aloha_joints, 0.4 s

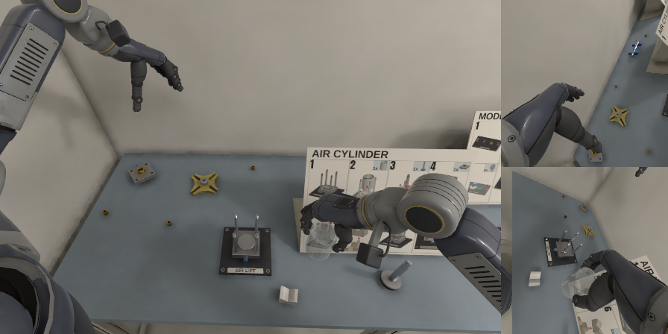R joints 46 60 -76 115 67 -77 -1, 408 -57 188, 0 0 -100, 48 88 0, 52, tips 15 13 124, 24 79 125, 6 80 125, -10 42 56, -22 42 51. L joints 60 90 -54 73 86 -88 -11, 559 363 378, 0 0 -100, -93 38 0, 96, tips 15 12 123, 21 -106 124, 4 -106 125, -13 -107 122, -28 -104 102. Torso joints 653. Base. Head 15 45. Camera 112 22 667, 68 18 -71, 26 -97 0
[1.045, 1.578, -0.942, 1.270, 1.497, -1.532, -0.187, 1.00, 0.015, 0.012, 0.123, 0.021, -0.106, 0.124, 0.004, -0.106, 0.125, -0.013, -0.107, 0.122, -0.028, -0.104, 0.102, 0.804, 1.044, -1.328, 2.006, 1.168, -1.339, -0.024, 0.54, 0.015, 0.013, 0.124, 0.024, 0.079, 0.125, 0.006, 0.080, 0.125, -0.010, 0.042, 0.056, -0.022, 0.042, 0.051, 0.653, 0.000, 0.000, 0.000, 0.263, 0.787]

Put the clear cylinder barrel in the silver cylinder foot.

[1.046, 1.576, -0.942, 1.272, 1.497, -1.532, -0.187, 1.00, 0.015, 0.012, 0.123, 0.021, -0.106, 0.124, 0.004, -0.106, 0.125, -0.013, -0.107, 0.122, -0.028, -0.104, 0.102, 0.533, 1.140, -1.261, 1.800, 1.339, -1.315, -0.225, 0.39, 0.016, 0.027, 0.122, 0.023, 0.072, 0.125, 0.006, 0.074, 0.124, -0.010, 0.043, 0.056, -0.021, 0.042, 0.050, 0.654, 0.000, 0.000, 0.000, 0.263, 0.784]
